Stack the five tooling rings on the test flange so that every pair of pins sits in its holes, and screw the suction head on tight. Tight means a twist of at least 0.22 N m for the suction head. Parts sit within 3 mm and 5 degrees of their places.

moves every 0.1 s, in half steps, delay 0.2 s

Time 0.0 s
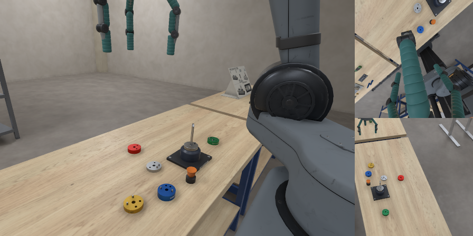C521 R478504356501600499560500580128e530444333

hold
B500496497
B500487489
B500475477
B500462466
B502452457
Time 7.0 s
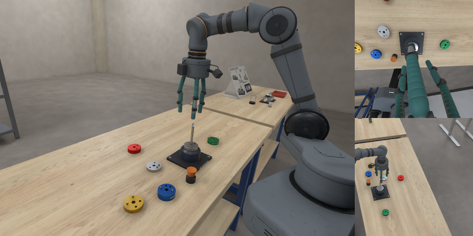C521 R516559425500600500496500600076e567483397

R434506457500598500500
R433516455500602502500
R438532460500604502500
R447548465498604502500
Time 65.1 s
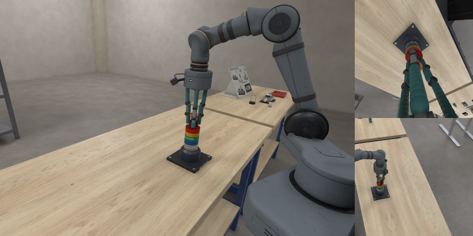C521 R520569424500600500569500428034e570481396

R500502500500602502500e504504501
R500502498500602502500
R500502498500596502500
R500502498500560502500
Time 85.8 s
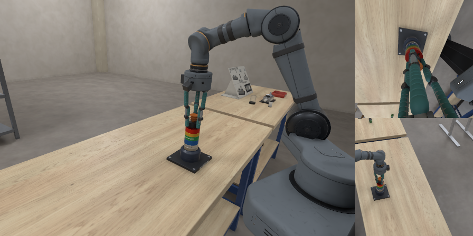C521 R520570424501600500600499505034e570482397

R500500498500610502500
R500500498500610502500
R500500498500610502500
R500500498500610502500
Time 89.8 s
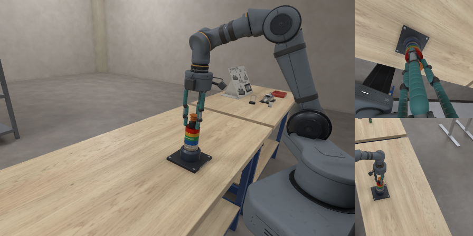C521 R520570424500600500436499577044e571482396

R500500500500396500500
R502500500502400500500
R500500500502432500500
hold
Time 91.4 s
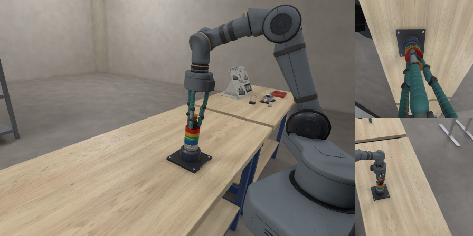C521 R520570424500600500400500506034e570482396

R500500500498602500500
R500500500498602500500
R500500500498602500500
R500500500498600502500
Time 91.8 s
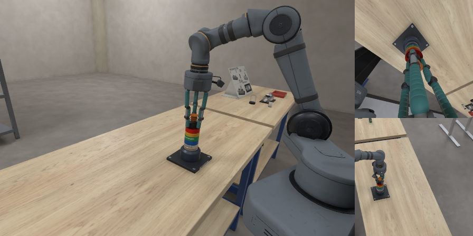C521 R520570424500600500432500573034e570482396

R500500498498600502500
R500500498498602502500
R500500498498602502500
R500500498498602502500
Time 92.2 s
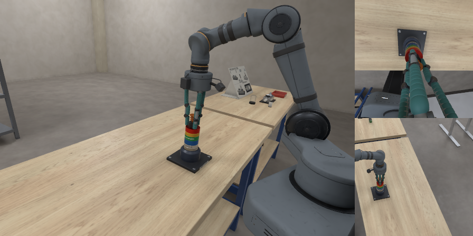C521 R520570424501600500502500600034e570482396

R500500498498602502500e506504501
R500500498498602502500
R500500498498600502500
R500500498501600504500
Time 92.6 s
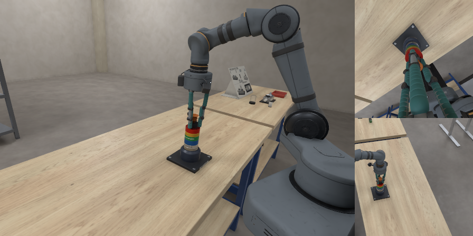C521 R520571424501600500571499570034e570482396

R500500498501602504500
R500500498500602502500
R500500498500602502500
R500500498500600502500
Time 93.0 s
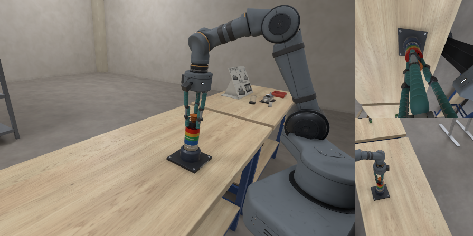C521 R520571424501600500600499501034e570482396

R500500498500600502500
R500500498500602502500e506504501
R500500498500602502500
R500500498501600504500
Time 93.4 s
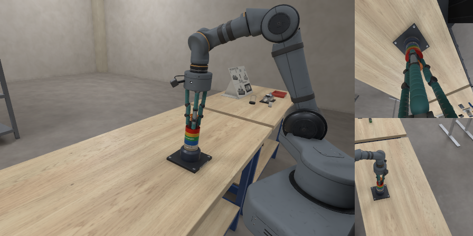C521 R520571424501600500573499431034e570482396

R500500498501584504500
R500500498500566502500
R500500498500556502500
R500500498500552502500
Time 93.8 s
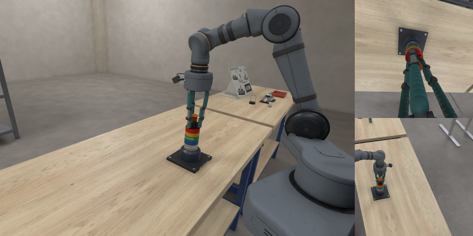C521 R520571424500600500513500401034e570482396

R500500498500552502500
R500500498500552502500
R500500500500536502500
hold
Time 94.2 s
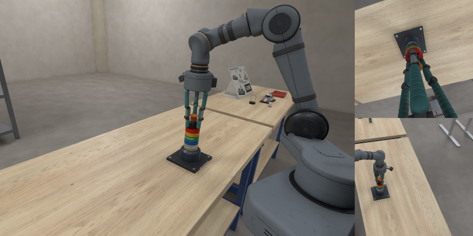C521 R520571424500600500474500403034e570482396

hold
R500500498500504500522
hold
hold
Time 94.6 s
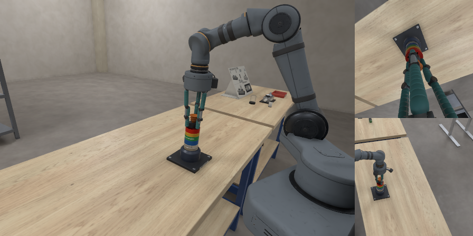C521 R520571424500600500465500406034e570482396

hold
R500500502
hold
hold
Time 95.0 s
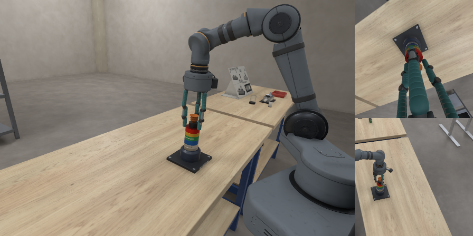C521 R520571424500600500463500407056e570482396

hold
R500484500500500500540
R500464500500500500540
R500436500500500500540
R500412500500500500539
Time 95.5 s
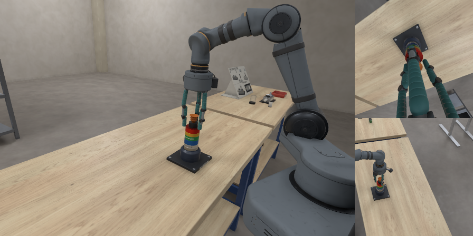C521 R520568424500600500463500407058e571481395

R500408500
R500418498
R500442498
R500464500
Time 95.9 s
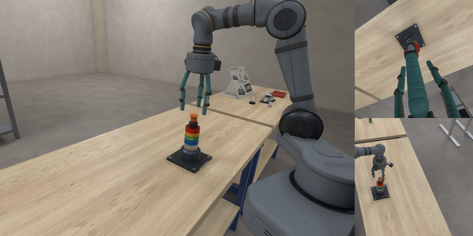C521 R520550424499600500463500407091e571479394

R500484500
hold
hold
hold
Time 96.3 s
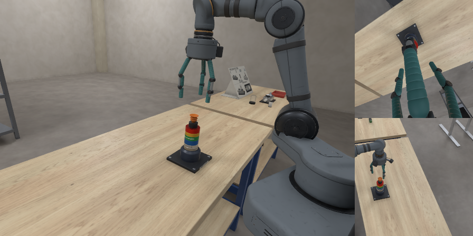C521 R520543424500600500463500407100e570479393

hold
hold
hold
hold
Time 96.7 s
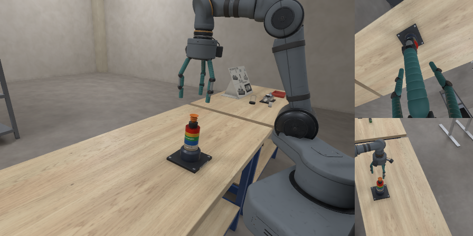C521 R520543424500600500463500407100e570479393

hold
hold
hold
hold
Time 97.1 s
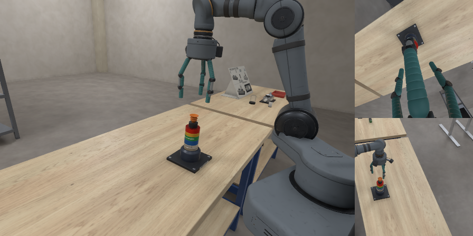C521 R520543424500600500463500407100e570479394

done
